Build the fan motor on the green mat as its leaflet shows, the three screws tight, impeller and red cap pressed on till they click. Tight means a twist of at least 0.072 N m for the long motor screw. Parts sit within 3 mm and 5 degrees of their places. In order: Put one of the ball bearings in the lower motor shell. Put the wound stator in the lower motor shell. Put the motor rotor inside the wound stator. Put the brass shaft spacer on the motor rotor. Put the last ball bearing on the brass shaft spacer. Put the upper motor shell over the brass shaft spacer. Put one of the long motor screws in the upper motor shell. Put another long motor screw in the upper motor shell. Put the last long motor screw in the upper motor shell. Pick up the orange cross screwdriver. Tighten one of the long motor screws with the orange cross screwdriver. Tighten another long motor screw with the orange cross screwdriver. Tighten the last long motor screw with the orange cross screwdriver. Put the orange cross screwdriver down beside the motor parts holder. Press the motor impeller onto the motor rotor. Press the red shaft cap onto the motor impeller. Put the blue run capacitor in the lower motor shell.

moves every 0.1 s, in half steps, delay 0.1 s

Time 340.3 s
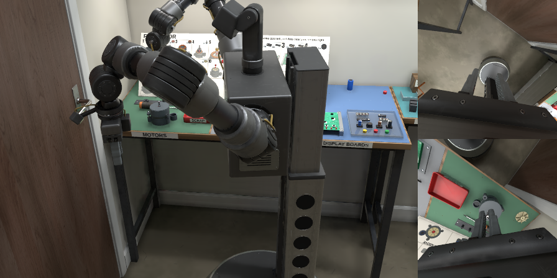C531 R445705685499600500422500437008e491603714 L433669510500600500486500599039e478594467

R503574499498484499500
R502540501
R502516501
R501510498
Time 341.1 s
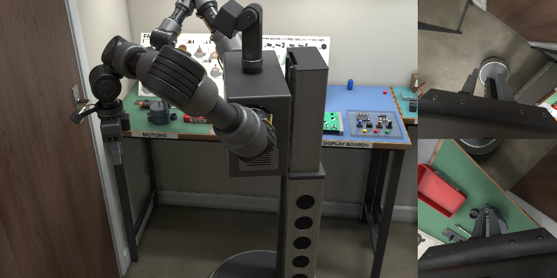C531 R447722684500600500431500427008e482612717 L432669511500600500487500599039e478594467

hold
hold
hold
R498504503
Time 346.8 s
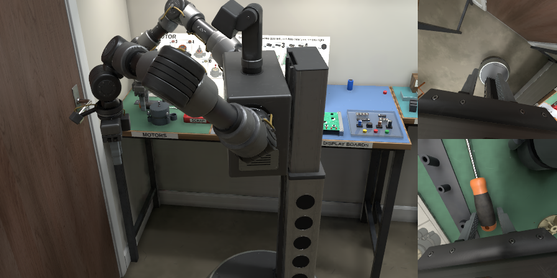C531 R417741726500600500483500401035e466630717 L432669511500600500487500599039e478594467

R500500500500500500490
R500500500500500500490
R500500500500500500490
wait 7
R500482500
R500464500
R498438499501498510500
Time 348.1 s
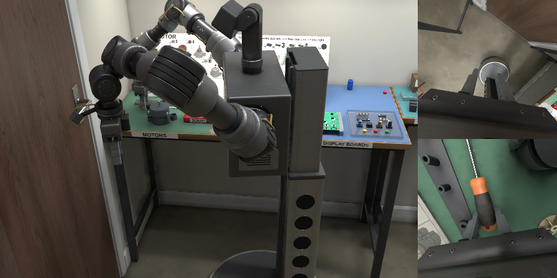C531 R417740726500600500483500401033e466630717 L432669511500600500487500599039e478594467

R498424499504498521500
R495424497505496538500
R495436492507496549500
R494444487508494556500
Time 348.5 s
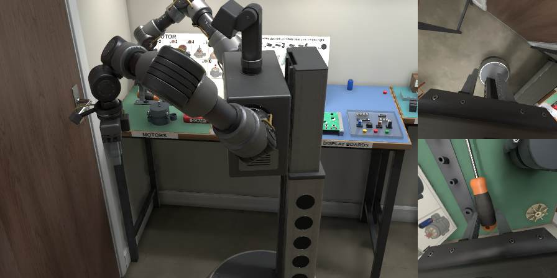C531 R416727726486599503484500401033e478621721 L432669510500600500487500599039e478594467

R492444483508494559500
R495444478506494558500
R495444474506494558500e615554545
R497442470505492560500e605548532
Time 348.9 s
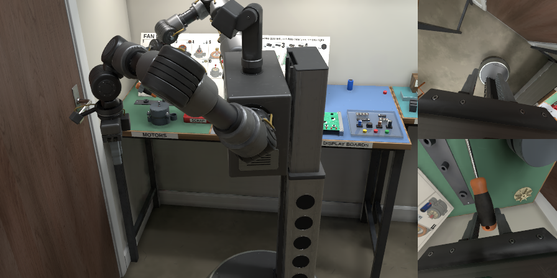C531 R415716723449586506488500401033e503626732 L432669511500600500487500599039e478594467

R496440469505492560500e587536519
R497440470503494560500e574526510
R500438469503494560500
R504438470503494560500
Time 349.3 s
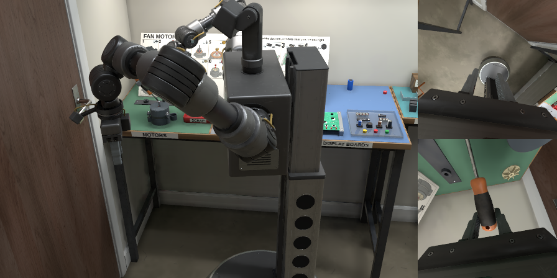C531 R414705717419558506493500400033e521634737 L433669511500600500487500599039e478594466

R506438471503494560500
R507462474501494552500
R507490481500496542500
R506512487500498526500
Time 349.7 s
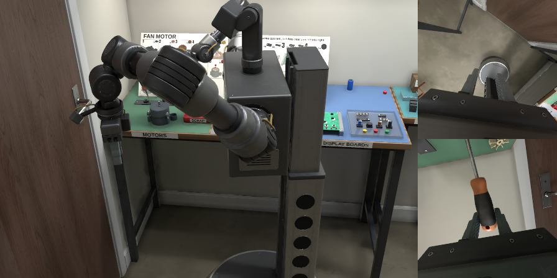C531 R416694711403523503497500400033e527642739 L433669510500600500486500599039e478594467

R502516497502500513500
R500512500
R500508500
hold
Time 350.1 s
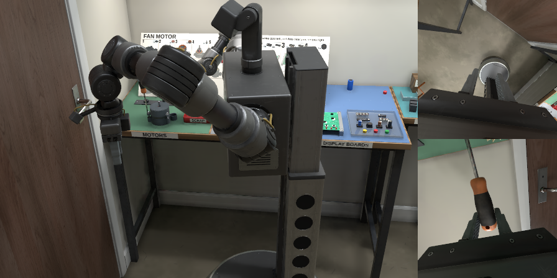C531 R416696709401512502498500400033e524651741 L432669511500600500487500599039e478594467

hold
hold
R499502497500498500507
R500504496
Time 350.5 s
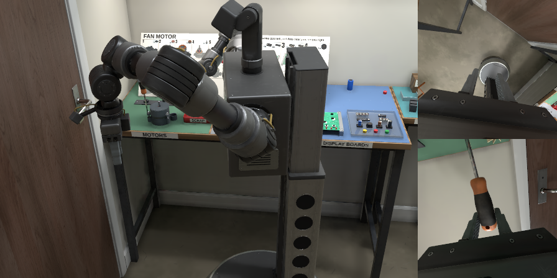C531 R416697709401512502498500400033e524652741 L432669511500600500487500599039e478594467

R499506497501500498500
R500506500
R500504500
R504504500
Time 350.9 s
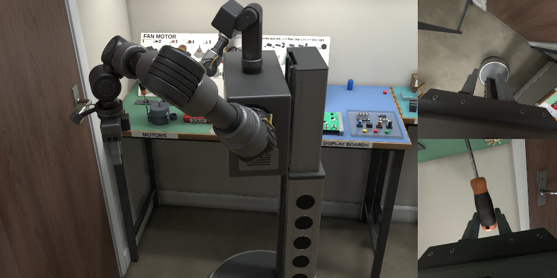C531 R416698709401512502498500400033e523652741 L432669511500600500487500599039e478594467

R520502498
R539504498499500494500
R558508498499500486500
R564512499500500477507
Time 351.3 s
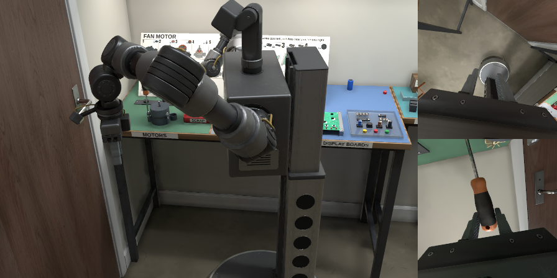C531 R421698709401513502498500400033e524651741 L432669511500600500487500599039e478594467

R546514498500498469500
R520510498499498464500
R504508500499500460507
R503506502500500458500
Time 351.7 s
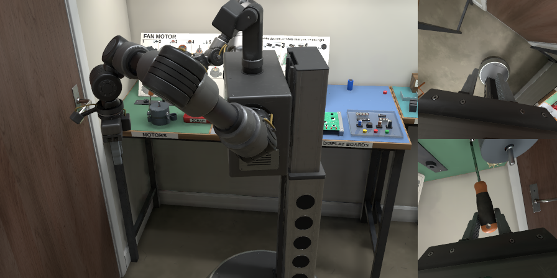C531 R428700708406534501499499400032e530636737 L433669511500600500487500599039e478594467

R503506502500500458500
R503506502500500458500
R504506500500500458500
R502504501499500460500
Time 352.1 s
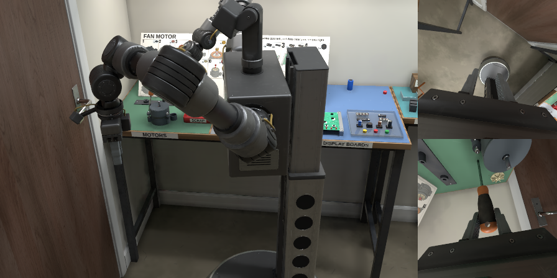C531 R429701709419558501499500400032e525616730 L433669511500600500487500599039e478594467

R503504499499500460500
R503504499500500458500e440434444
R503506499500500458500e449454457
R504504500499500460500e454470467
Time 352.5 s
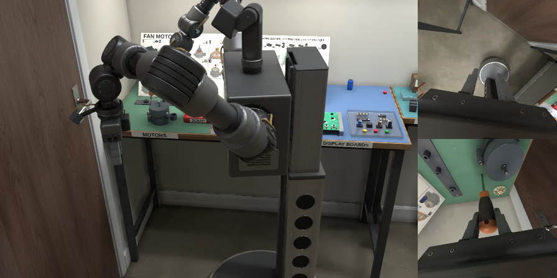C531 R429702708438578501499500400032e513600718 L432669510500600500487500599039e478594467

R504504500499500460500e454480472
R504504500499500460500e452486475
R502504501502500459500e447494479
R503504499501500461500e446498481
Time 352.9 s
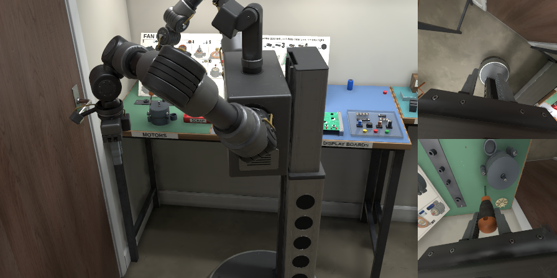C531 R430703709461592500499499400032e504596713 L433669511500600500487500599039e478594467

R503502499500500469500
R503502499499500478500e469502493
hold
R500502500500500496500e497512512
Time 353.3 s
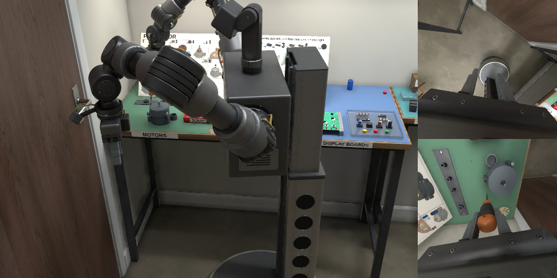C531 R430703708479598500498500400032e496596710 L432669510500600500486500599039e478594467

Re501508510
R499502502
hold
hold
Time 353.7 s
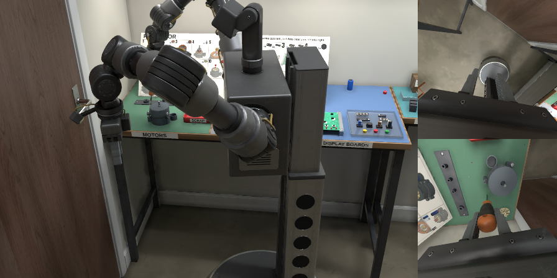C531 R430703708480598500498499400032e496597711 L432669511500600500487500599039e478594467

hold
R500486500500500500490e511502505
R500466500500494500500e526504511
R502438497501466498500e538508521
R508420495501436494500e538502514
